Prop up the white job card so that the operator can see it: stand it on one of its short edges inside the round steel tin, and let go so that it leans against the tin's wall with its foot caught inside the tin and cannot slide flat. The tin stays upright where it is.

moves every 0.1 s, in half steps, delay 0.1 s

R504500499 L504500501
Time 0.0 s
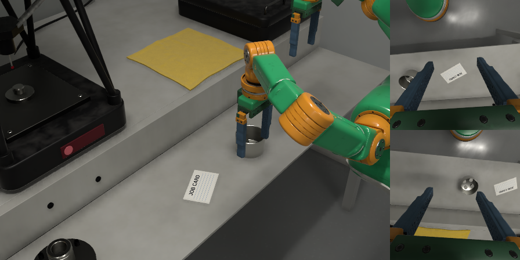C537 R569653542500600500432500426080e614617536 L529673464500600500433500426080e545619416

R504506499 L504506501
R504520501e500520502 L502520498e500518502
R504536501e498538500 L502534498e500536502
R504544499e498546500 L502542500e500546502
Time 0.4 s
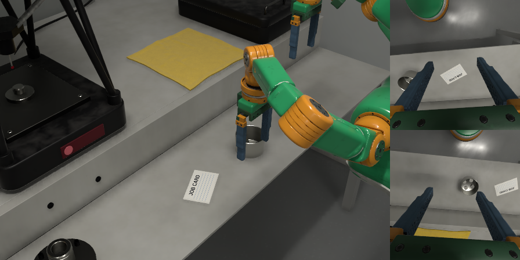C537 R569656542500600500433500426080e614619536 L529676464500600500433500426080e545621416

R504540499e498544498 L502538500e500542502
R504528501e497532495 L504528501e502530502
Re497516495
R504502499
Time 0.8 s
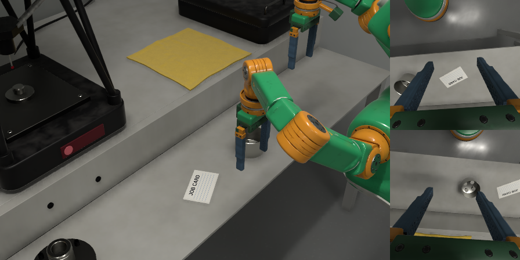C537 R569663542500600500432500426080e614627536 L529683464500600500433500426080e545629416

L502498498
L502500498
hold
L502500500
L495498497504492501500
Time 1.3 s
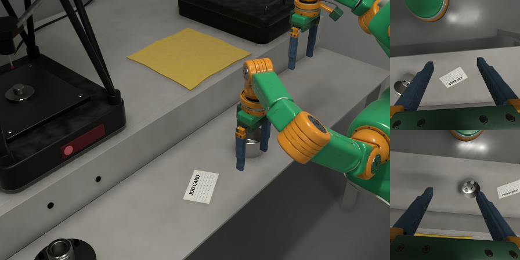C537 R569663542500600500432500426080e614627536 L529683464500600500433500426080e545629416

L481496492508480502500
L464496484514462501500
L446498474520446500500
L434504464525430497500
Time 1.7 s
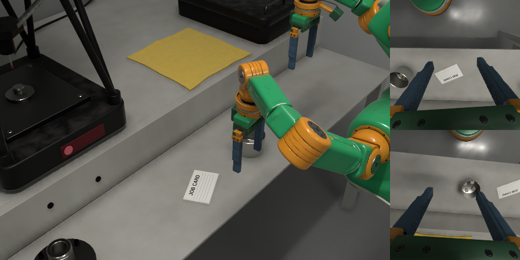C537 R569663542500600500432500426080e614627536 L525683463499600506444504417080e545632413

L427516456528420494500
L424534451528410485500e496568460
L428558454528406475500e492578472
L439582469523406466500e484592487
